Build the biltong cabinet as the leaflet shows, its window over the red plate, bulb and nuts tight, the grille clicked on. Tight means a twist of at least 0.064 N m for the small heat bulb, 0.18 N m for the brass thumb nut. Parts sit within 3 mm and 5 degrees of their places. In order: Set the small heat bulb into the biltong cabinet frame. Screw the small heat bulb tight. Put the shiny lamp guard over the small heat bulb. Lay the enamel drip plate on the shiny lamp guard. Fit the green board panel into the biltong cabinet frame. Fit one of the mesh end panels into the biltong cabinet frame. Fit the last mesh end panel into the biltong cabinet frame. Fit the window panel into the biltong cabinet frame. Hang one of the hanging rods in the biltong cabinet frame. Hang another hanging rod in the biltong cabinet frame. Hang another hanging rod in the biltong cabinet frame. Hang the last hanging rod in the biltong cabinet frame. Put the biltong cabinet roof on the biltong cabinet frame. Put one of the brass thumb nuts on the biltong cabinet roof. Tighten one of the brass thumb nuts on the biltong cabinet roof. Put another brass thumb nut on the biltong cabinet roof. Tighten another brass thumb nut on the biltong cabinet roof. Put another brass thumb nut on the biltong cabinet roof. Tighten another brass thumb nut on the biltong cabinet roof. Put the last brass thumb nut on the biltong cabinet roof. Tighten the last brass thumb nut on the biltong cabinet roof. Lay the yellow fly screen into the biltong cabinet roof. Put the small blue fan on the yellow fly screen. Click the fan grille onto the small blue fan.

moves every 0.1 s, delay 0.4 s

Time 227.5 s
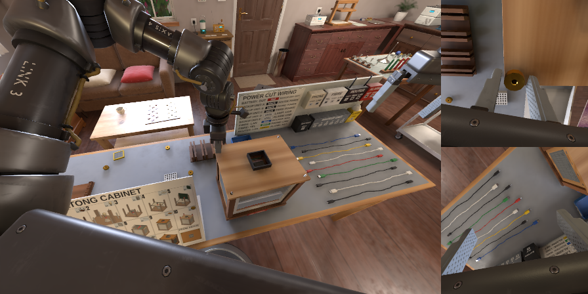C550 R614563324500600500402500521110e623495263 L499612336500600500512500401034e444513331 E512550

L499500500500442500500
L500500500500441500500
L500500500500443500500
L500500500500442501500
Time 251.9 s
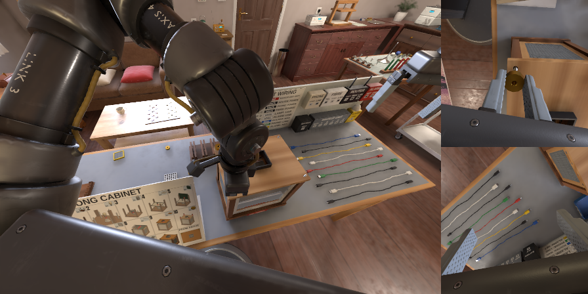C550 R614563324500600500402500521110e623495263 L509603291500600500495500600024e463506323 E512550

L500514501
L500512501
L500508501
L500505501
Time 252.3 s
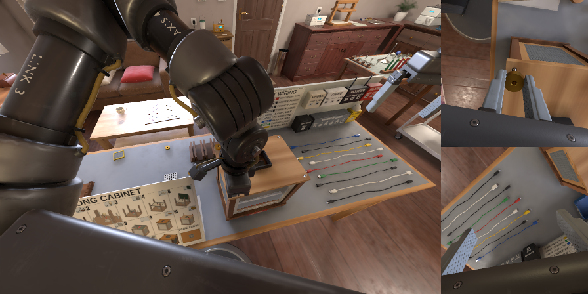C550 R614563324500600500402500521110e623495263 L509605292500600500487500599024e464507323 E512550

L500503500
hold
hold
L499501501
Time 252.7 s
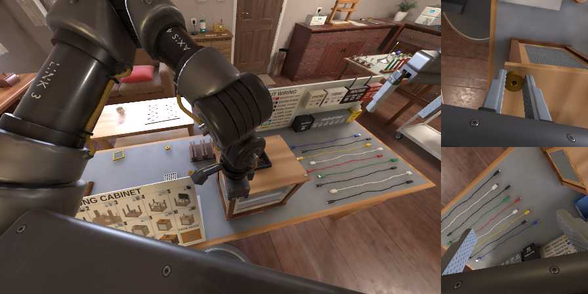C550 R614563324500600500402500521110e623494263 L509610292500600500487500599024e466511325 E512550

hold
hold
L499500501500505500500
L499500501500512500500
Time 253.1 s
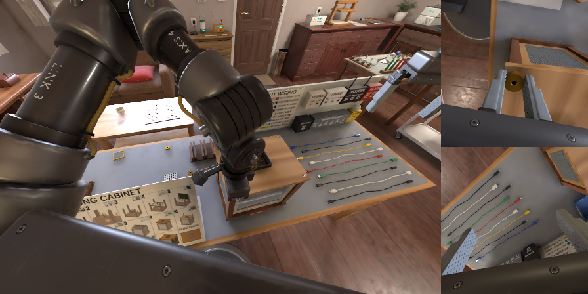C550 R614563324500600500402500521110e623494263 L509611292500600500487500599024e466511325 E512550

L500500501501526500500
L500500501500543500500
L500500501500553500500e500499499
L500500501501556500500
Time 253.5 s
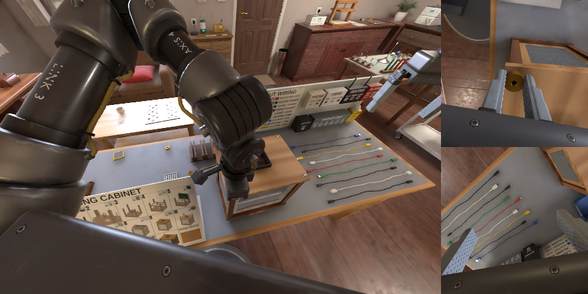C550 R614563324500600500402500521110e623495263 L509611292500600500492500600024e466512326 E512550

L500500501500556500500
L500500501500556500500
L500500501501557500500e501498499
L501500501500557500500
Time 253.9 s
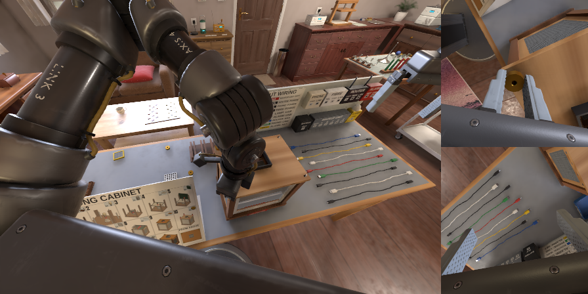C550 R614563324500600500402500521110e623494263 L510611292500600500552500585024e467512325 E512550

L501500501500556500500
L501500500500556500500e502499499
L501500500500557500500
L501501500500557500500
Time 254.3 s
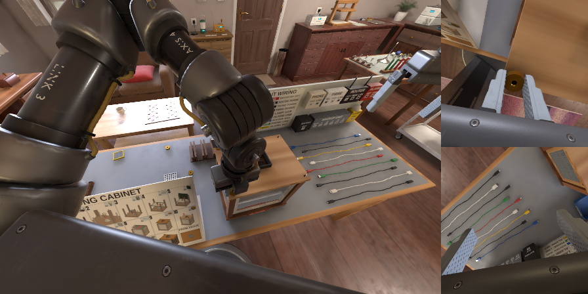C550 R614563324500600500402500521110e623494263 L510611292500600500598500521024e467512325 E512550

L501501501500557500500e501499499
L501501501500557500500
L501501501500556500500
L500501501500556500500
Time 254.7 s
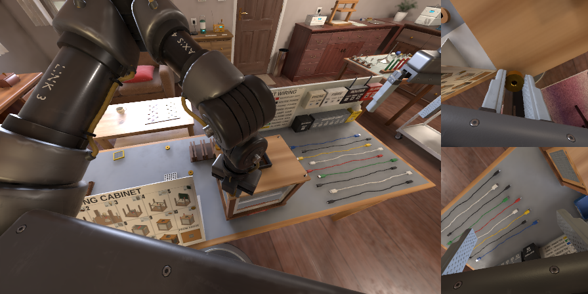C550 R614563324500600500402500521110e623494263 L510611292500600500582500443024e467512325 E512550

L500501501500556500500e500499499
L500500501500557500500
L500500501500557500500
L500500501500556500500
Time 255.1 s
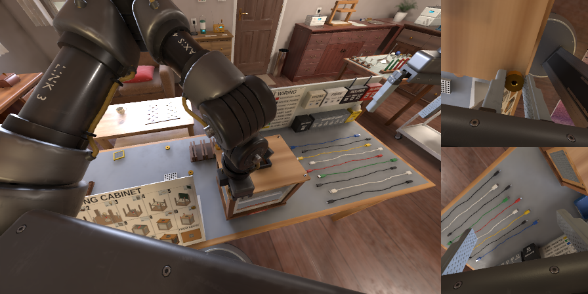C550 R614563324500600500402500521110e623495263 L511611292500600500515500401024e468512325 E512550

L500500501500556500500e501498499
L500500501500556500500
L500500501500556500500
L500500501500557500500
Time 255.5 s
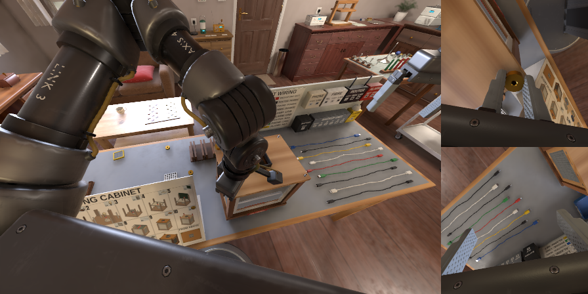C550 R614563324500600500402500521110e623494263 L510611292500600500438500422024e468512325 E512550

L500500501500556500500e500499499
L500500501500556500515
L501500500500528500511
L501500500500484500500
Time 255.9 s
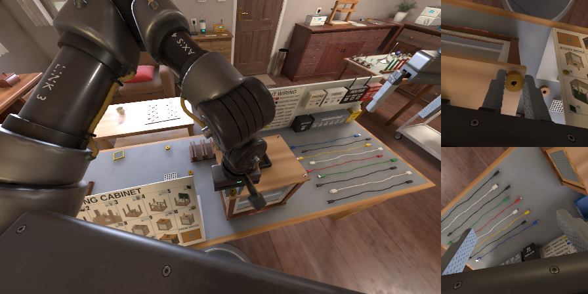C550 R614563324500600500402500521110e623495263 L510611292500600500400500491024e468512325 E512550

L500500500500453500500e501498498
L500500501500443500500
L500500500500443500500
L500500500500442500500
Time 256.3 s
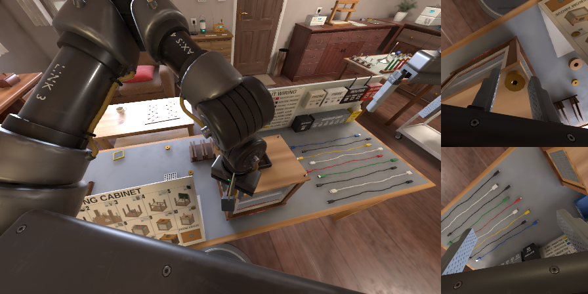C550 R614563324500600500402500521110e623494263 L510611291500600500410500543039e467512325 E512550

L500500500500441500500e500498499
L501500501500442500500
L501500500500443500500
L500500500500443500500
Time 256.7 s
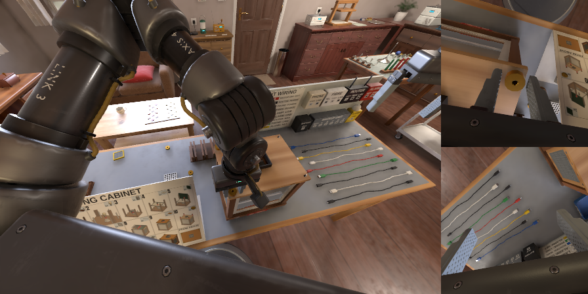C550 R614563324500600500402500521110e623494263 L510611292500600500406500465035e468512325 E512550

L499500501500442500500e500499500
L499500501500441500500
L500500501501441500500
L500500500500443500500
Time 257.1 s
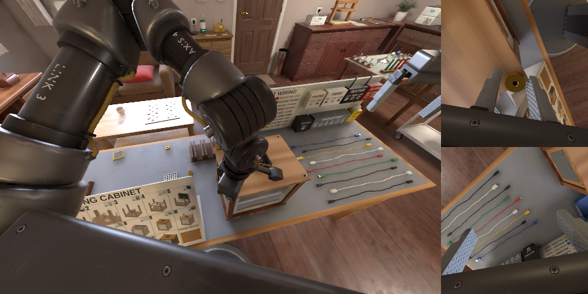C550 R614563324500600500402500521110e623494263 L511611292500600500463500407035e468512325 E512550

L499500500500443500500e499498499
L499500500500443500500
L499499500501442500500
L500499499500442500500
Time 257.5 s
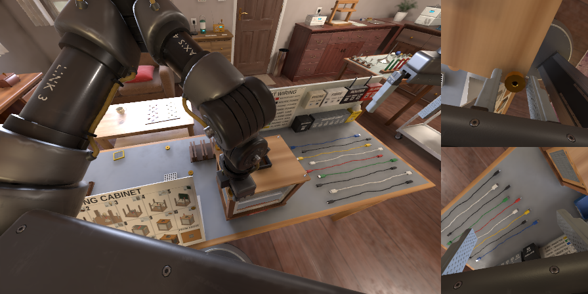C550 R614564324500600500402500521110e623495263 L511611292500600500546500411035e468512325 E512550

L500500500500442500500e500499499
L500501500500443500500
L499500500500456500500
L499500499500479500500
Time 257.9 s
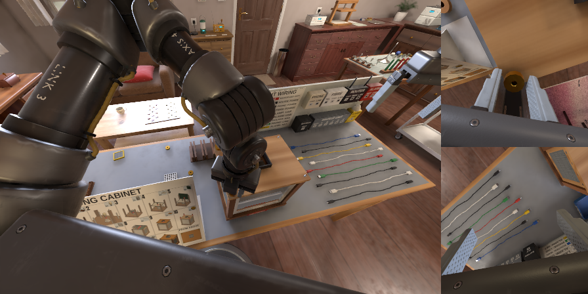C550 R614563324500600500402500521110e623495263 L510611292500600500593500464035e467512325 E512550

L500500500500495500500
L500500500
L500500500500501500478
L500500500500515500500
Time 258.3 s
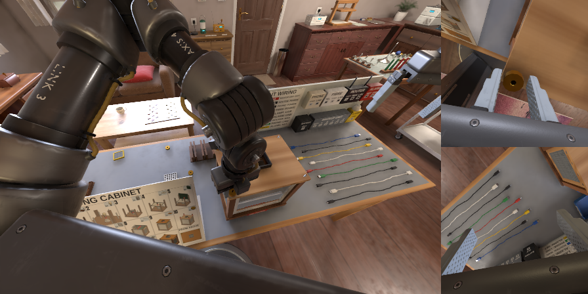C550 R614563324500600500402500521110e623494263 L510611292500600500591500542035e467512325 E512550

L500500501500537500500
L500500501500552500500e500498499
L501499500500558500500
L501499500500558500500
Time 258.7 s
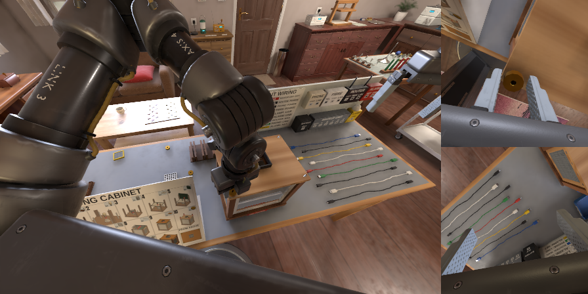C550 R614563324500600500402500521110e623494263 L510611292500600500591500541035e467512325 E512550

L501499500500558500500
L501499500500558500500e501498498
L501499500500558499500
L501499500500557499500
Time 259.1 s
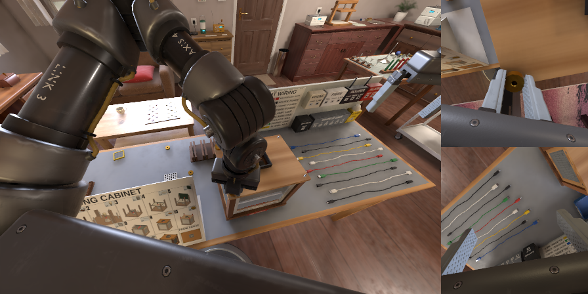C550 R614563324500600500402500521110e623494263 L510611293500600500595500469024e467512325 E512550

L500499500500558500500
L500499499500558500500e501497499
L500499499500558500500
L500499500500557500500
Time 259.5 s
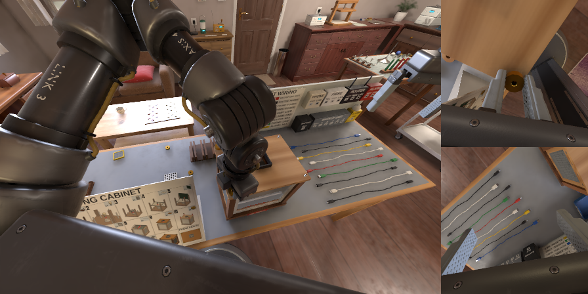C550 R614563324500600500402500521110e623494263 L510611292500600500541500409024e468512325 E512550

L499499500500558500500e498499500
L499499500500558500500
L499500500500559500500
L499500501500558500500e499499500
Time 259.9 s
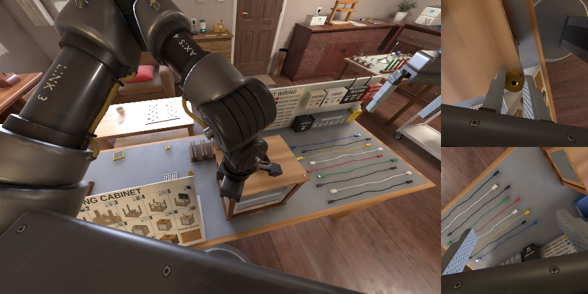C550 R614563324500600500402500521110e623495263 L510611292500600500459500409024e468512325 E512550

L499500501500559500500
L499500501500558500500
L500500501500557501514e501499499
L500500501500528501511
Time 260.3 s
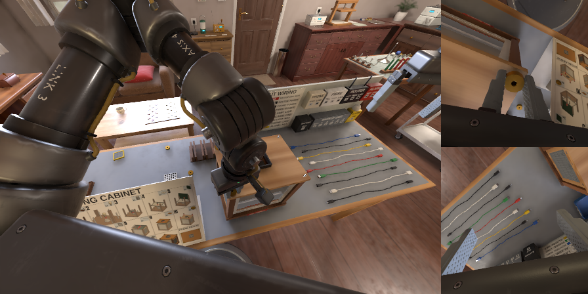C550 R614563324500600500402500521110e623494263 L510611291500600500405500469024e468512325 E512550

L501500501500484500500
L501500500500453500500
L501499500500443500500e501499499
L500499500500442500500
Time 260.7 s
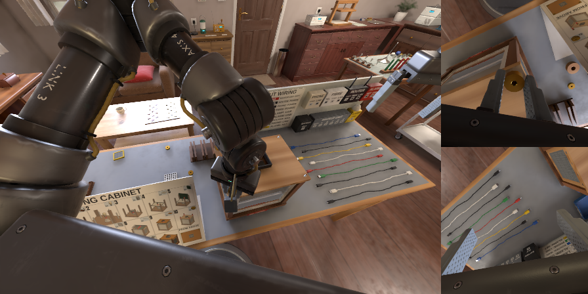C550 R614563324500600500402500521110e623494263 L510611292500600500412500547034e468512325 E512550

L500500500500442500500
L500500500500443500500e500500499
L500500500500442500500
L500499500501442500500
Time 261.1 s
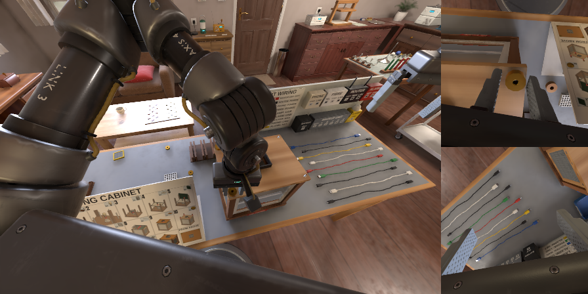C550 R614563324500600500402500521110e623495263 L510611292499600500401500484035e468512325 E512550

L500499500501443500500
L500500500500442500500e500498499
L500500500500442499500
L499500501500442500500
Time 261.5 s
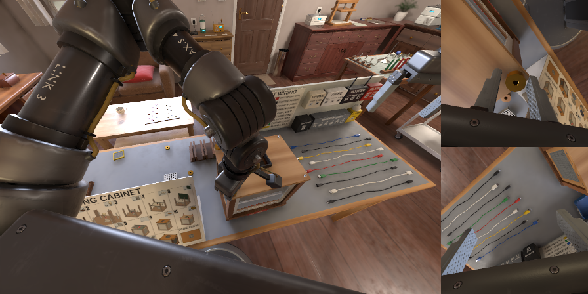C550 R614563324500600500402500521110e623494263 L510611292499600500445499416035e468512325 E512550

L499500500500442500500
L499500500500441500500e499499500
L499500500501441500500
L499500501500443500500
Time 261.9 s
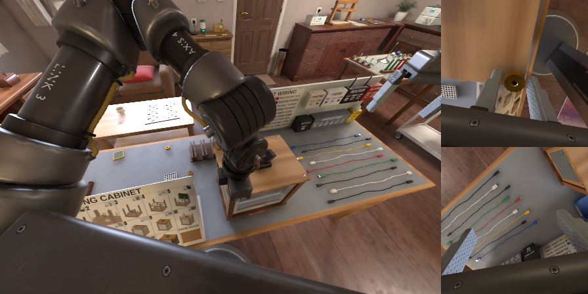C550 R614563324500600500402500521110e623494263 L511611292500600500515500401035e468512325 E512550

L499500500500442500500
L499500500500442500500e500498499
L499500500500443500500
L499499500500442500500
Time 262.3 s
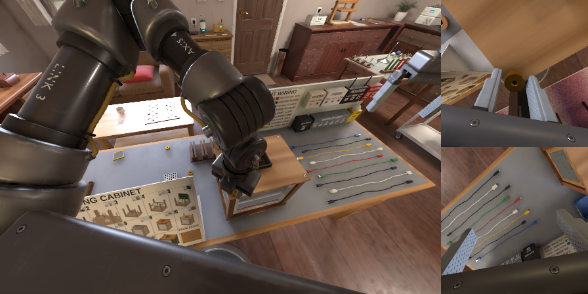C550 R614563324500600500402500521110e623494263 L510611292500600500589500454035e467512325 E512550

L500499499500442500500
L500500499500443500500e501498499
L499501499500442500500
L499500499500442500500
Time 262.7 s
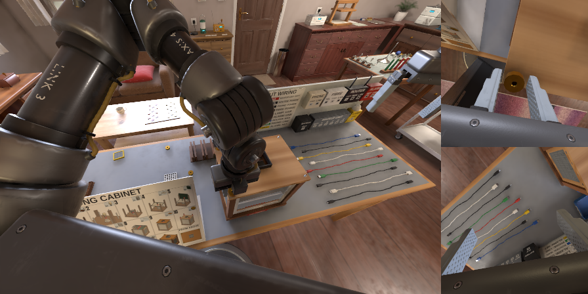C550 R614563324500600500402500521110e623494263 L510611292500600500593500536035e467512325 E512550

L500500499500442500500
L500500500500457500500
L500500500500480500500e500498498
hold
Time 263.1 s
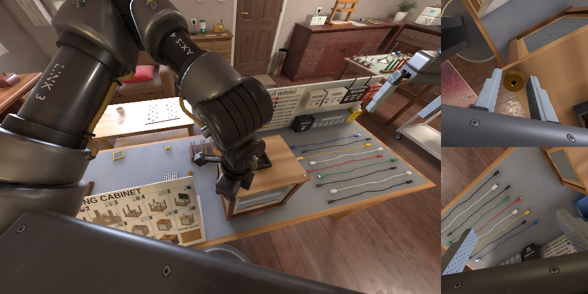C550 R614563324500600500402500521110e623495263 L509611292500600500536500593035e467512325 E512550

hold
L500499500500504500478
L500500500500523500500
L500500501500544500500
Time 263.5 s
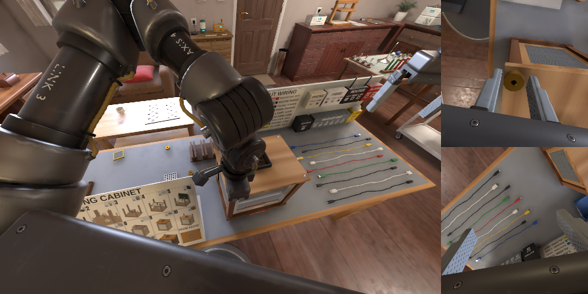C550 R614563324500600500402500521110e623494263 L510611292500600500487500599035e467512325 E512550

L500500501500555500500e499500501
L499500501500559500500
L500500501500558500500
L500500501500558500500e500499499
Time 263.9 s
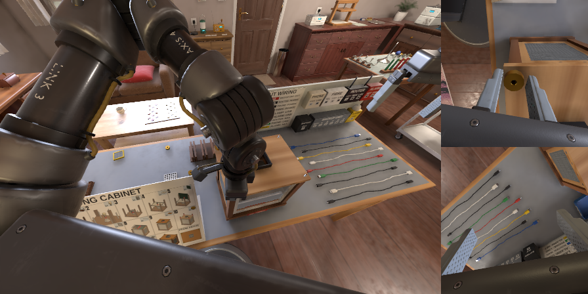C550 R614563324500600500402500521110e623494263 L510611292500600500509500600027e467511325 E512550

L500500501500558500500
L500500501500558500500
L500500501500558500500
L500500501500558500500e502499498
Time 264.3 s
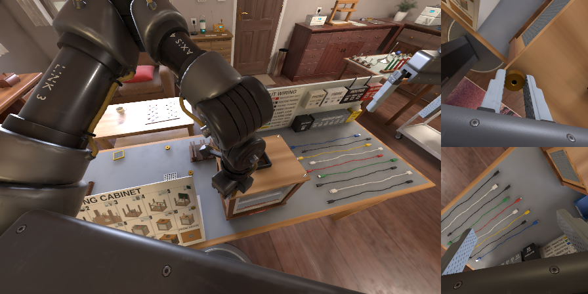C550 R614563324500600500402500521110e623494263 L510611292500600500580500561026e467512326 E512550

L500500501500557500500
L500499501501558500500
L500499501501558500500
L500499501500558500500e500497498
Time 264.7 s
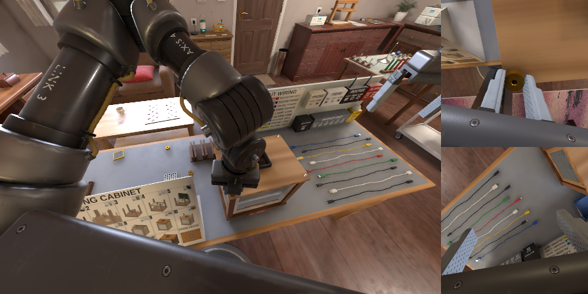C550 R614563324500600500402500521110e623494263 L510611292500600500598500481026e467512326 E512550

L500500500500558500500
L501500500501558500500
L501500500500558500500
L501500500500558500500e502498498
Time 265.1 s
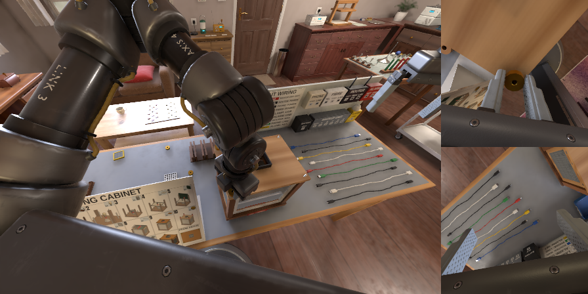C550 R614563324500600500402500521110e623494263 L510611292500600500552500415026e467512326 E512550

L500500500500558500500
L500500500500557500500
L500500500500558500500
L500500500500558500500e501499499
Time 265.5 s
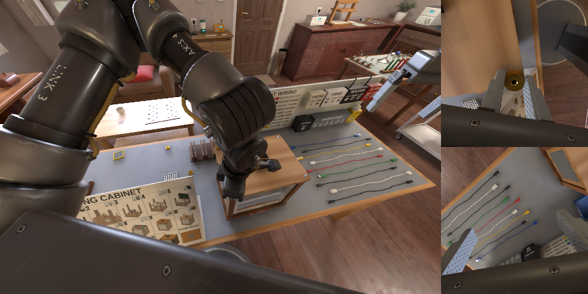C550 R614563324500600500402500521110e623494263 L510611292500600500470500404026e468512325 E512550

L499500500500558500500
L499500501500557500500
L500500500500558500500e499500501
L500501500500550500515
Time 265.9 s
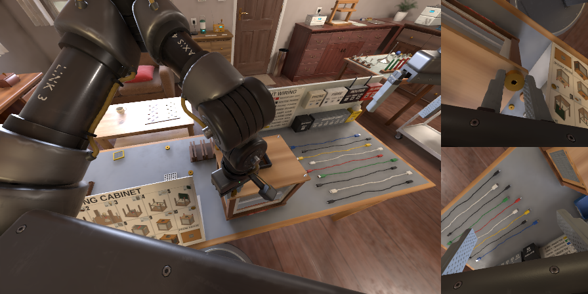C550 R614563324500600500402500521110e623494263 L510611292500600500409500458026e468512325 E512550

L500501500500511500509
L500501500500469500500e500499499
L501499500500447500500
L501499500500442500500
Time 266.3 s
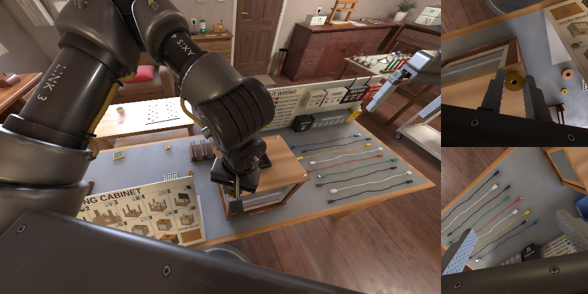C550 R614563324500600500402500521110e623494263 L510611292500600500408500538026e468512325 E512550

L500499499500443500500
L500499500500442500500e500498499
L500499501500442500500
L500500501500442500500
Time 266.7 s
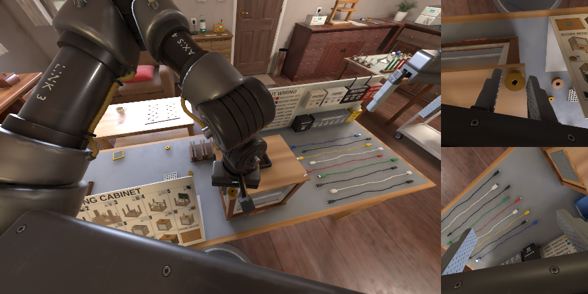C550 R614563324500600500402500521110e623494263 L510611292500600500400500497035e468512325 E512550

L500500500500441500500e500500500
L500500500501442500500
L500500501501443500500
L500501501500442500500
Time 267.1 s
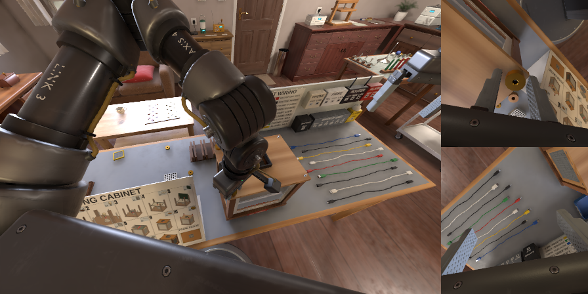C550 R614563324500600500402500521110e623494263 L510611292499600500435500424035e468512325 E512550

L500500501500442499500e498499500
L499500501500441500500
L499500500500442500500
L500500499500443500500
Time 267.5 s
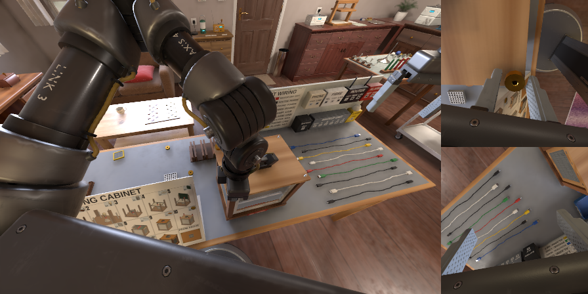C550 R614563324500600500402500521110e623494263 L510611292500600500513500401035e468512325 E512550

L499500500500443500500e500498499
L499500501500442500500
L499500500500442500500
L499500499500442500500
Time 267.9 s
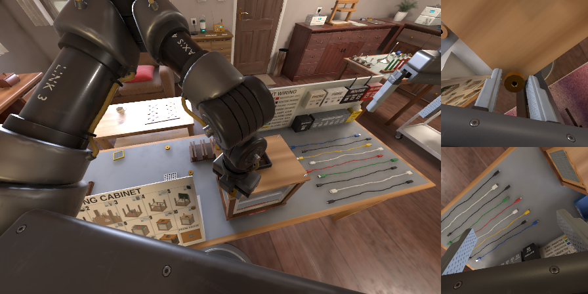C550 R614563324500600500402500521110e623494263 L510611292500600500582500443035e467512326 E512550

L499500500500442500500e501499498
L499500500500446500500
L500499499500466500500
L500499499500487500500
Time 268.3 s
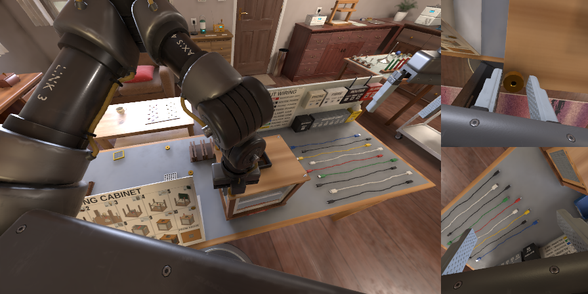C550 R614563324500600500402500521110e623495263 L510611293500600500597500524035e467512326 E512550

hold
hold
L500500500500523500478
L500500500500547500500
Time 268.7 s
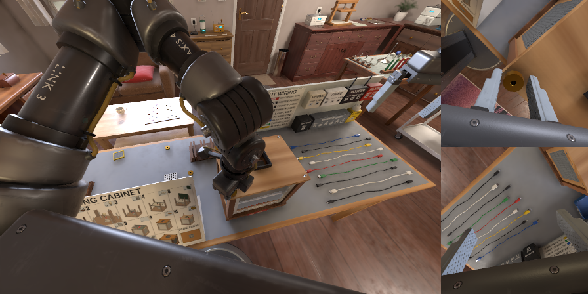C550 R614563324500600500402500521110e623494263 L510611292500600500566500575035e467512326 E512550

L500500500500558500500e501499499
L501501500500557500500
L501500500500558500500
L500500500500558500500
